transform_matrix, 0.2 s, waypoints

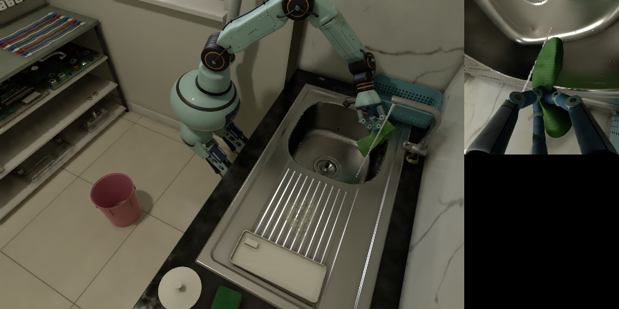R 625 19 872, 49 -53 -70, 75 66 3, 7, tips 0 1 146, -5 15 142, -18 2 142. Base. Camera 543 -958 1714, -31 56 -77, 88 47 -1
matrix: -0.443 0.752 0.489 0.625 0.537 0.659 -0.527 0.019 -0.718 0.029 -0.695 0.872; gripper: 0.007; thumb: 0.000 0.001 0.146; index: -0.005 0.015 0.142; middle: -0.018 0.002 0.142
base: 0.000 0.000 0.000

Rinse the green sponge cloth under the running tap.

matrix: -0.485 0.729 0.483 0.616 0.541 0.684 -0.490 0.003 -0.687 0.024 -0.726 0.837; gripper: 0.015; thumb: 0.000 0.023 0.130; index: -0.019 -0.011 0.125; middle: 0.001 -0.001 0.132
base: 0.000 0.000 0.001
